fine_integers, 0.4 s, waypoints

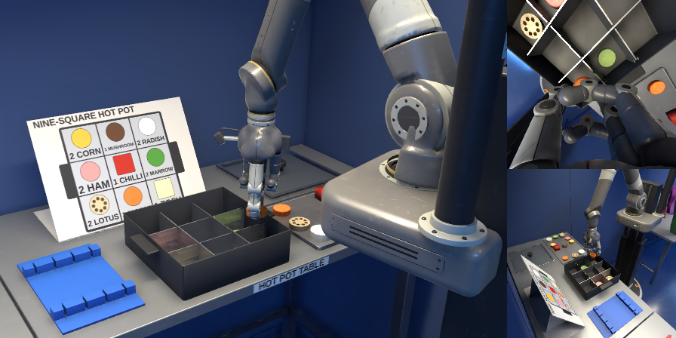R 471 -58 144, -1 2 -100, 53 -85 -3, 45, tips 0 -49 187, 30 -26 119, 0 19 191, -30 -25 119. Base. Camera -329 878 725, 61 -70 -38, -75 -67 3
47106,-5837,14371,-29929,-8651,97,4461,0,-4922,18655,3035,-2575,11918,0,1869,19068,-3034,-2542,11880,0,0,0

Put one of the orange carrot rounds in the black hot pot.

47118,2627,13737,-29783,-8632,221,4063,0,-4747,18657,3034,-2569,11941,0,2022,19052,-3034,-2549,11857,-2,0,-8
